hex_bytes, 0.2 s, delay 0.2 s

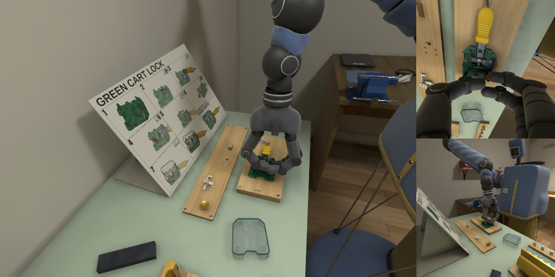R 124 429 401, -4 98 -20, 98 0 -22, 0, tips 0 -12 159, 15 13 161, -15 2 156. Camera 475, -5 62 79, 100 8 0

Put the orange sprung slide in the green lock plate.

8027FE81780C85B804FFF800800800800800800800800800
